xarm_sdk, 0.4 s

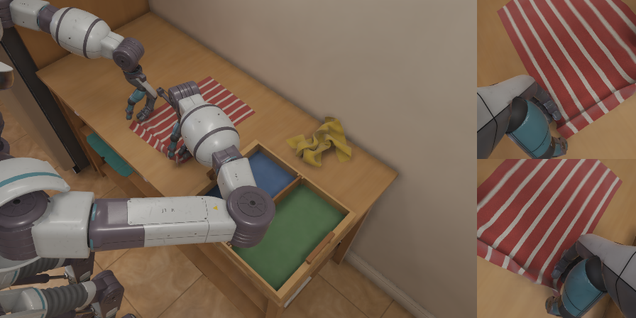R 559 -57 46, -64 0 -76, 76 -1 -64, 36, tips 21 30 153, 30 86 155, 6 88 155. L 561 191 44, -65 0 -76, -76 0 65, 37, tips 22 -30 153, 30 -86 155, 6 -90 155. Base. Camera 142 -782 1114, 41 42 -81, 70 -71 -1
right.set_servo_cartesian([559.2, -57.0, 46.2, -139.8, 0.2, 89.7])
right.set_gripper_position(259)
right.move_thumb(21.4, 30.2, 153.2)
right.move_index(29.7, 85.7, 154.7)
right.move_middle(6.0, 88.1, 154.6)
left.set_servo_cartesian([560.8, 190.8, 44.4, 139.7, 0.0, -90.0])
left.set_gripper_position(266)
left.move_thumb(21.6, -30.1, 153.1)
left.move_index(29.8, -85.7, 154.8)
left.move_middle(5.9, -89.7, 155.1)
base.move(0.0, 0.0, 0.0)

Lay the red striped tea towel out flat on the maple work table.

right.set_servo_cartesian([554.6, -57.1, 82.5, -148.5, -0.1, 89.7])
right.set_gripper_position(253)
right.move_thumb(20.8, 30.0, 153.4)
right.move_index(29.7, 86.1, 155.1)
right.move_middle(6.0, 86.9, 154.6)
left.set_servo_cartesian([556.1, 190.8, 80.9, 148.3, 0.0, -90.0])
left.set_gripper_position(252)
left.move_thumb(21.6, -29.4, 153.8)
left.move_index(29.8, -85.6, 154.9)
left.move_middle(5.9, -85.6, 154.1)
base.move(0.2, -0.2, 0.0)
